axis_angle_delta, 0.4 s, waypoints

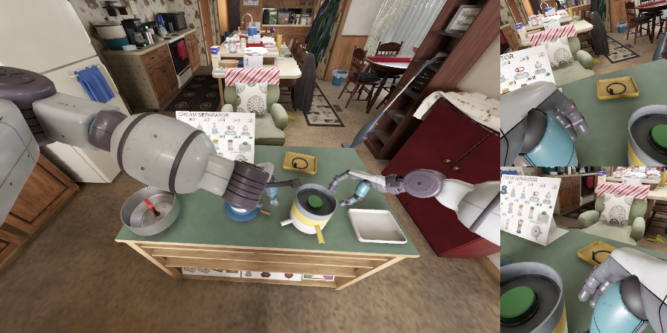R 585 -354 904, -10 49 -87, 98 21 0, 49, tips 21 23 153, 30 93 155, 6 93 155. L 533 -80 995, 4 -34 -94, -100 -4 -3, 50, tips 22 -23 154, 30 -93 155, 5 -93 154. Base. Head 0 45. Camera 190 0 1460, 71 0 -71, 0 -100 0

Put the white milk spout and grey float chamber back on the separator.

right position: -0.3 0.8 -5.1; rotation: -0.17 -0.80 -0.58 0.1; gripper: 4.9; thumb: 0.0 0.0 0.0; index: 0.0 0.0 0.0; middle: 0.0 -0.1 -0.1
left position: -1.9 -6.2 -10.2; rotation: -0.42 -0.02 0.91 23.9; gripper: 5.0; thumb: 0.0 0.0 0.0; index: 0.0 0.0 0.0; middle: 0.0 0.0 0.0
base: 0.0 0.0 0.0
